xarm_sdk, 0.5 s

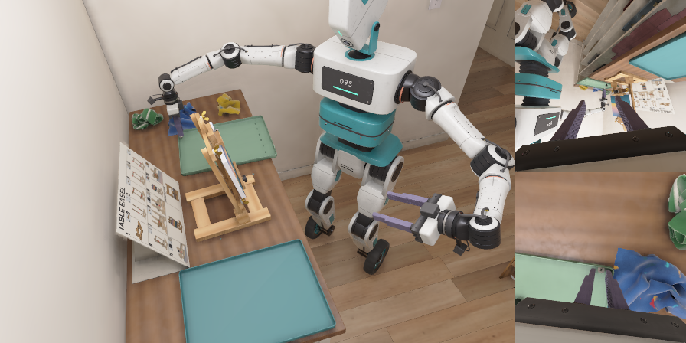R 433 -687 39, 0 0 -100, -60 -80 0, 24. L 465 329 236, -10 -92 -38, 98 -1 -22, 70. Base. Camera 1165 546 1042, -51 -52 -69, -65 75 -9
right.set_servo_cartesian([432.6, -686.8, 38.8, -180.0, 0.1, -36.8])
right.set_gripper_position(161)
left.set_servo_cartesian([464.9, 328.7, 236.4, -150.5, 63.9, 116.2])
left.set_gripper_position(462)
base.move(0.0, 0.0, 0.0)

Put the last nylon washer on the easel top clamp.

right.set_servo_cartesian([430.7, -687.7, 18.9, -180.0, 0.1, -36.9])
left.set_servo_cartesian([464.8, 328.8, 236.4, -150.5, 63.9, 116.2])
